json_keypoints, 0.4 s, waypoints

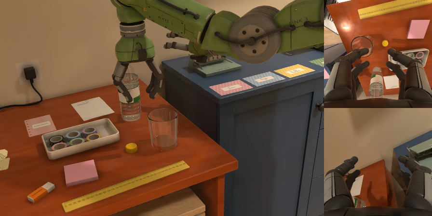R 549 -211 184, 79 -57 -24, -60 -63 -50, 92, tips 18 -54 147, 18 54 146, -18 54 146, -18 -54 146. L 562 122 165, -1 0 -100, 82 57 -1, 42, tips 18 29 146, 18 -29 147, -18 -29 147, -18 29 147. Camera 200 905 546, 32 -84 -44, -94 -33 -6
{"right": {"points": [454.5, -143.4, 212.4, 582.8, -176.2, 211.6, 515.5, -246.4, 155.8], "thumb": [18.4, -54.0, 147.0], "index": [18.4, 54.2, 146.3], "middle": [-18.4, 54.2, 146.3], "ring": [-18.4, -54.2, 146.3]}, "left": {"points": [563.8, 121.7, 284.5, 587.8, 139.9, 164.3, 537.2, 104.3, 164.7], "thumb": [18.4, 29.1, 146.3], "index": [18.4, -28.8, 146.5], "middle": [-18.4, -28.8, 146.5], "ring": [-18.4, 28.9, 146.5]}}

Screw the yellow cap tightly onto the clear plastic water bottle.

{"right": {"points": [464.8, -84.4, 183.4, 595.8, -64.4, 181.6, 563.0, -168.8, 155.1], "index": [18.4, 54.5, 146.7], "middle": [-18.4, 54.5, 146.7], "ring": [-18.4, -54.5, 146.7]}, "left": {"points": [594.3, 130.5, 263.0, 610.0, 156.8, 142.9, 578.0, 103.3, 143.2], "thumb": [18.4, 28.8, 146.3], "index": [18.4, -29.2, 146.6], "middle": [-18.4, -29.1, 146.6], "ring": [-18.4, 29.2, 146.6]}}
